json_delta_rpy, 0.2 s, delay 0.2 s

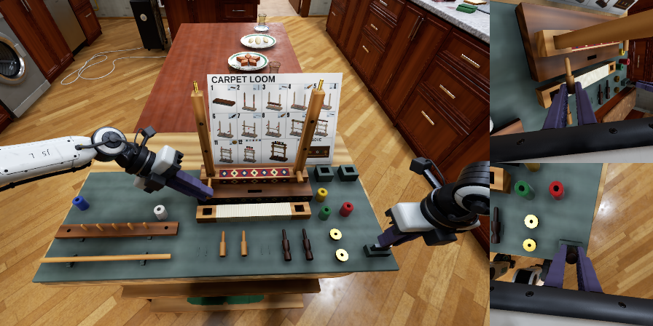R 365 -340 89, 12 0 -99, 3 -100 0, 19. L 489 105 97, 1 -69 -72, 5 -72 69, 15. Base. Head 0 49. Camera 148 0 612, 66 0 -75, 0 -100 0

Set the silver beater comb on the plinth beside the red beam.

{"right": {"grip": 0.06}, "left": {"grip": 0.06}}
